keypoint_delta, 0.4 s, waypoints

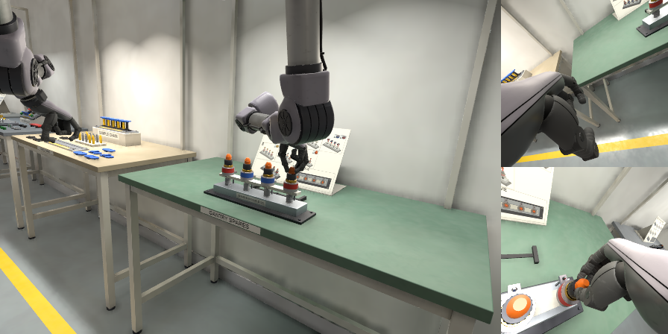R 146 219 933, 1 100 0, 99 -1 13, 12, tips 15 34 123, 22 61 125, 5 61 124, -12 43 56, -28 40 51. L -598 170 934, 0 100 0, -35 0 -94, 26, tips 16 -18 109, 23 -75 110, 5 -43 74, -11 -40 66, -27 -38 59. Base. Camera 1235, 1 23 97, 100 -5 0

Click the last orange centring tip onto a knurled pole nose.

R500500500510499501486499498t503528488i499484493m500486494r500500500l500500500 L500500499497500497501500505t500500500i500500500m500500499r500500500l500500500 B500500500
